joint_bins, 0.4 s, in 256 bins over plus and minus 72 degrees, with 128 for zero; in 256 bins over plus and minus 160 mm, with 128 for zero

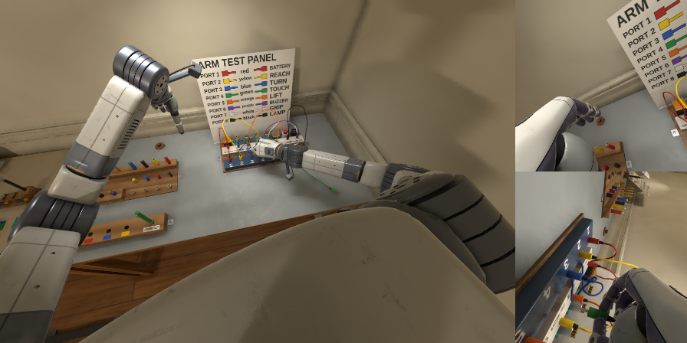R joints 13 51 -43 92 -17 -7 -1, 593 -305 105, 82 -28 -50, 34 94 4, 2, tips 18 34 106, 19 57 107, 7 45 62, -10 43 56, -22 41 51. L joints 64 7 -53 88 25 -99 53, 625 -13 356, 0 0 -100, -100 0 0, 96, tips 15 12 123, 21 -106 124, 4 -106 125, -13 -107 122, -28 -104 102. Torso joints 843. Base. Camera 112 -32 741, 48 -25 -84, -46 -89 0

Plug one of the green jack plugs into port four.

125 124 132 124 123 131 126 0 128 128 128 128 128 128 128 128 128 128 128 128 128 128 128 128 128 128 128 128 128 128 255 128 128 128 128 128 128 128 128 128 128 128 128 128 128 128 128 128 128 128
